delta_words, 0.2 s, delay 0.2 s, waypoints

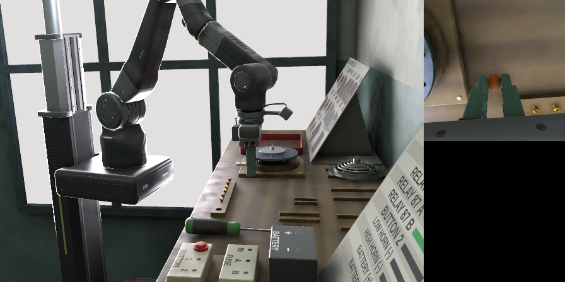R 85 344 1123, 0 100 0, -16 0 -99, 15. Base. Camera 378, -1 23 97, 100 4 0

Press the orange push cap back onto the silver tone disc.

R right 14 up 36 away 25 tipaway 0 close 7 B500500500
